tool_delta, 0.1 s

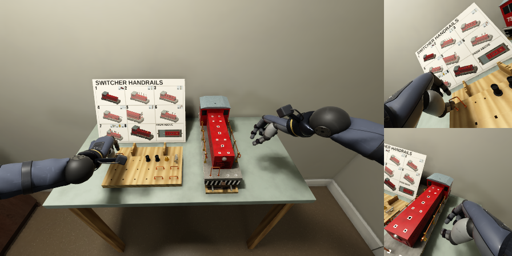R 220 400 405, -42 90 4, -2 -5 100, 4, tips 15 32 125, 16 60 125, 6 43 74, -10 40 66, -21 39 59. L -299 494 425, -1 92 40, 14 40 -91, 6, tips 15 -32 125, 16 -61 125, 7 -44 75, -10 -40 66, -21 -39 59. Base. Camera 1377, 0 65 76, 100 0 0

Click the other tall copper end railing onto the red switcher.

R500500500t500500499i500500500m500500499r500500500l500500500 L500500507500500500494t500493498i500504499m500500498r500500499l500500499 B500500500
